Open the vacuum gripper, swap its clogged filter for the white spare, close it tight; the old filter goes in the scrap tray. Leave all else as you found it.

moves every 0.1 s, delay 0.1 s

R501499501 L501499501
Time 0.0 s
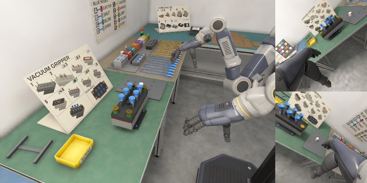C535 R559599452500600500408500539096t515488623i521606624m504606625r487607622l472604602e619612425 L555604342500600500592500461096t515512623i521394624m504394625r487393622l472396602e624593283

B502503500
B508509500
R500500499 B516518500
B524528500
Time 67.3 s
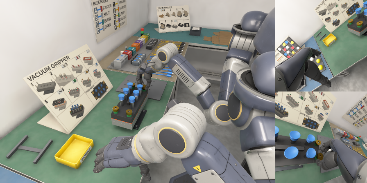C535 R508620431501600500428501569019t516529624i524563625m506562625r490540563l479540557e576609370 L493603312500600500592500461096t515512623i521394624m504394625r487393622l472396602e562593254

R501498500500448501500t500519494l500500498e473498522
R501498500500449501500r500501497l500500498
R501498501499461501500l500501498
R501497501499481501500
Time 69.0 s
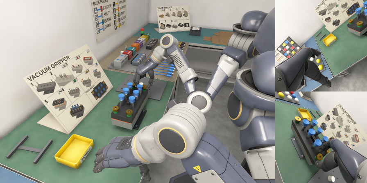C535 R508619431500600500402500481032t516522624i524570625m506569625r490541558l478541552e561609384 L493604312500600500592500461096t515512623i521394624m504394625r487393622l472396602e562593254

Rr500500506l500500504
Rl500500502
R501500500500512500500r500500504l500500502
R501500500500533500500r500500502e521502477
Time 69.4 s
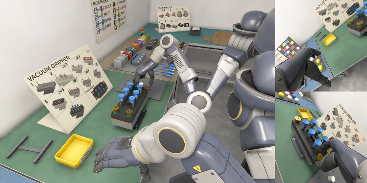C535 R508619432500600500401500484035t515522624i524572625m506572625r490540564l478540557e561609384 L493604312500600500592500461096t515512623i521394624m504394625r487393622l472396602e562593254

R502500500500546500500r500500502l500500502
R502500500500551500500
R501500501501552500500l501500501e524495476
R500499501501551500500
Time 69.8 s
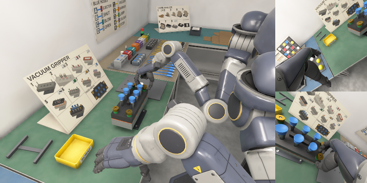C535 R509620431501600499414501551035t515522624i524572625m506572625r490540566l478539559e572610373 L493603312500600500592500461096t515512623i521394624m504394625r487393622l472396602e562593253

R500499500501551500500
R501500500501551500500
R501499500501540500500
R501499501501519500500
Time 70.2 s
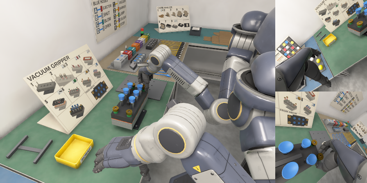C535 R508620431500600500472500596035t515522624i524572625m506572625r490540566l479539559e574605367 L493604312500600500592500461096t515512623i521394624m504394625r487393622l472396602e562593254

hold
hold
hold
Rt500505500i500495500m500495500
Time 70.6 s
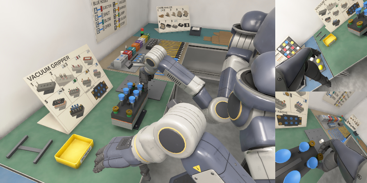C535 R508620432500600501481499598035t515522624i524572625m506572625r490540566l479539559e572604367 L493603312500600500592500461096t515512623i521394624m504394625r487393622l472396602e562593254

hold
Ri500495500m500495500
Rt500504500i500495500m500495500
Rt500504500i500495500m500495500
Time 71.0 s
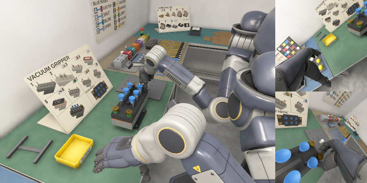C535 R508620432500600501481499598025t515526624i524566625m506566625r490540566l479539559e572604367 L493604312500600500592500461096t515512623i521394624m504394625r487393622l472396602e562593254

Rt500504500i500495500m500495500
Rt500503499i500498499m500498499
Rt501511497i499495498m500495497r500500498l500500499
Rt501518494i498492497m500492496r500500497l500500497
Rt502520494i498491497m500491496r500500497
R501499500500488500500i499490497r500500497l501500497
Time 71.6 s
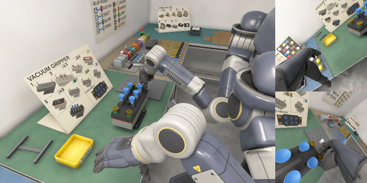C535 R508620432501600501481500598019t515529624i524563625m506563625r490540564l479539557e572604367 L493604312500600500592500461096t515512623i521394624m504394625r487393622l472396602e562593254

R501499500499468500500i499490497r500500497e511508500
R501499500499454500500r500500497l500501498
R501499500500449501500r500500497l500500498
R501499500500449501500
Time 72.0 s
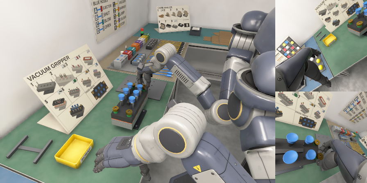C535 R508620431501600500435501576018t515530624i524563625m506563625r490540560l479540554e576607368 L493603312500600500592500461096t515512623i521394624m504394625r487393622l472396602e562593254

R501499500500449500500r500501497l500501498
R500498500500448500500e470498523
R500498500500448501500
R501498500500460501500r499501499l500501499
